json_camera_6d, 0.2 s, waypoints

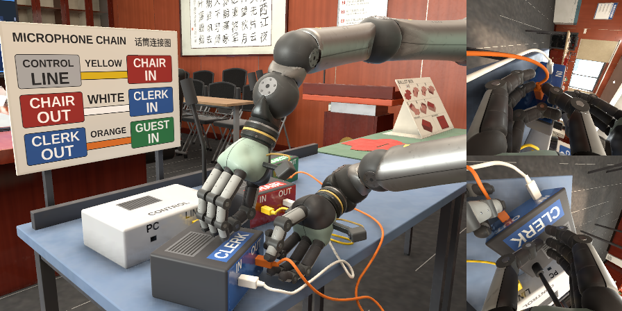R -18 114 663, -38 92 -11, -64 -35 -68, 3, tips 0 -10 144, 23 10 147, 0 10 147, -23 10 147. L 63 161 662, -68 45 -57, -23 -88 -42, 8, tips 0 5 143, 23 -23 147, 0 -22 148, -23 19 112. Base. Camera 1135, 0 -97 -22
{"right": {"position": [-0.018, 0.114, 0.663], "rotation": [0.664, 0.189, -0.723, -0.643, -0.349, -0.682], "gripper": 0.003, "thumb": [0.000, -0.010, 0.144], "index": [0.023, 0.010, 0.147], "middle": [0.000, 0.010, 0.147], "ring": [-0.023, 0.010, 0.147]}, "left": {"position": [0.063, 0.161, 0.662], "rotation": [0.694, 0.158, -0.702, -0.228, -0.877, -0.423], "gripper": 0.008, "thumb": [0.000, 0.005, 0.143], "index": [0.023, -0.023, 0.147], "middle": [0.000, -0.022, 0.148], "ring": [-0.023, 0.019, 0.112]}, "base": [0.000, 0.000, 0.000]}

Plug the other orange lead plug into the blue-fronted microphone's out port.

{"right": {"position": [-0.018, 0.125, 0.665], "rotation": [0.666, 0.190, -0.721, -0.644, -0.342, -0.685], "gripper": 0.019, "thumb": [0.000, -0.025, 0.149], "index": [0.023, 0.010, 0.147], "middle": [0.000, 0.010, 0.147], "ring": [-0.023, 0.010, 0.147]}, "left": {"position": [0.061, 0.162, 0.664], "rotation": [0.697, 0.155, -0.700, -0.227, -0.879, -0.420], "gripper": 0.000, "thumb": [0.000, 0.000, 0.141], "index": [0.023, -0.024, 0.147], "middle": [0.000, -0.015, 0.146], "ring": [-0.023, 0.019, 0.112]}, "base": [0.000, 0.000, -0.001]}
